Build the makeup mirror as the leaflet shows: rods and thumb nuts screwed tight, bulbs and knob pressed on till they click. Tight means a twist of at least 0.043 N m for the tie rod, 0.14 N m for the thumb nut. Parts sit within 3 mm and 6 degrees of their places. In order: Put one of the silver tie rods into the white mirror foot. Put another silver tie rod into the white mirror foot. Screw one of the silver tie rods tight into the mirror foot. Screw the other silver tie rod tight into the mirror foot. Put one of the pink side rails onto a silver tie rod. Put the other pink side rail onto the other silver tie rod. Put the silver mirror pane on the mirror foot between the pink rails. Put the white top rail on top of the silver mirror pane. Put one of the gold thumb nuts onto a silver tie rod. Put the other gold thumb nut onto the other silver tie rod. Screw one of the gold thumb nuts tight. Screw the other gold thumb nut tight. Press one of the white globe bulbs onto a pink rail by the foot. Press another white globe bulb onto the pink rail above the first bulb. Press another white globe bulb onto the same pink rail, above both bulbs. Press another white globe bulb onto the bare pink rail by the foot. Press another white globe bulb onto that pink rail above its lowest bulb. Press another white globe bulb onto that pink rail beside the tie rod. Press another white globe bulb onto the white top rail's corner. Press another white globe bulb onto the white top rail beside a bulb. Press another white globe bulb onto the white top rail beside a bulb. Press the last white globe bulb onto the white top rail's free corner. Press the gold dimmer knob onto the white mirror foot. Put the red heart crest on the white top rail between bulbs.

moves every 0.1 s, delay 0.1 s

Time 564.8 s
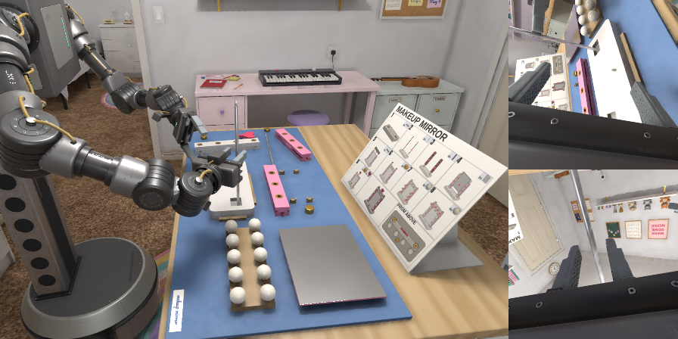C529 R489598451540500592408499540035e400568396 L459613488552540425467591526110e380604583

R493503479
R494503481
R497503488
R501502495
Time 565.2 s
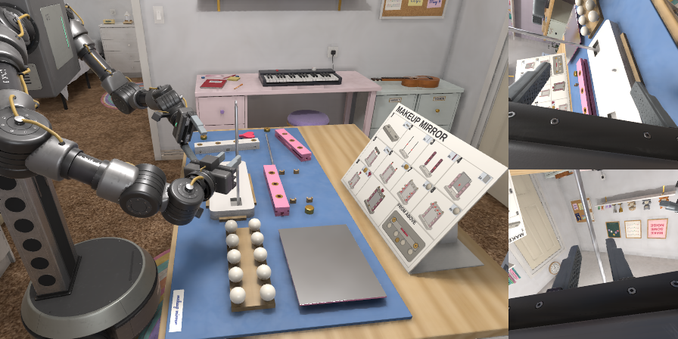C529 R486598443540500592408500540035e397566394 L459613488552540425467591526110e380604583

hold
hold
R502503500
Le498502504
Le504499510
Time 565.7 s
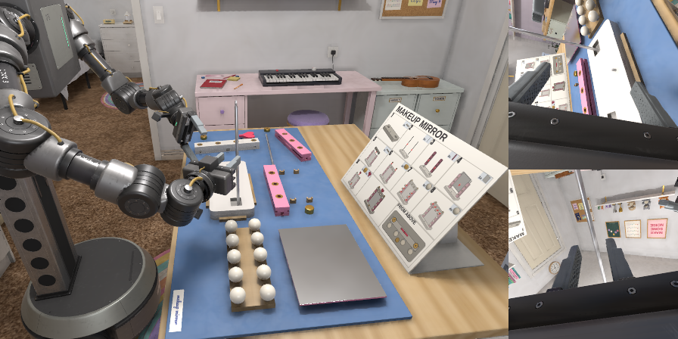C529 R485597443540500592408500540035e396566394 L459613488552540425467591526110e380604583

Le507497514
hold
hold
hold
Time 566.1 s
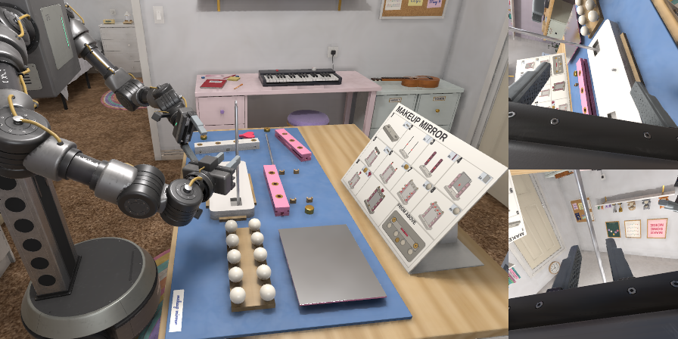C529 R485597443540500592408500540035e396566393 L459613488553540425467591526110e383602587

hold
B503500493
B508500481
B515500466
